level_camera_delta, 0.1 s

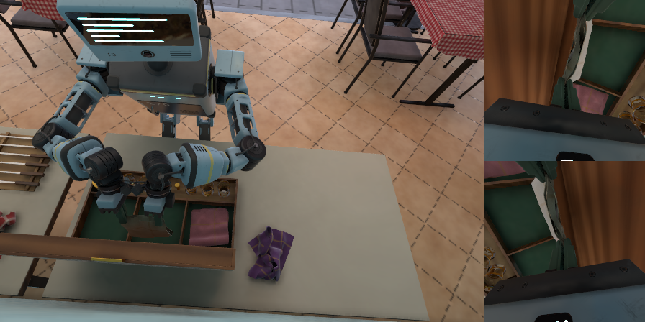R -322 799 243, 5 89 -45, -4 -45 -89, 3. L -210 800 236, -9 89 -45, 5 45 89, 3. Base. Camera 1022, 5 86 50, 100 -6 0

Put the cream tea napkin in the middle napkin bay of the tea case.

R500512492500500500498 L500511489501500500499 B500500500
